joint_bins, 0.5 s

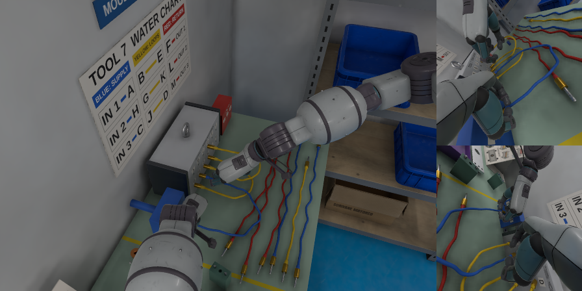R joints 73 45 -92 102 38 -39 6, 704 -112 104, 40 -21 -89, 46 89 0, 13, tips 24 35 133, 26 82 136, 8 55 93. L joints 76 37 -99 86 71 -29 -20, 716 65 41, 24 8 -97, -33 94 0, 0, tips 25 -44 133, 28 -68 135, 9 -54 82. Torso joints 569. Base. Camera 317 416 961, 43 -53 -73, -78 -62 0

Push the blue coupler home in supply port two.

128 128 128 128 128 128 128 27 128 128 128 128 128 128 128 128 128 131 124 126 115 149 130 108 0 128 128 128 128 128 128 128 126 126 128 128 128 128
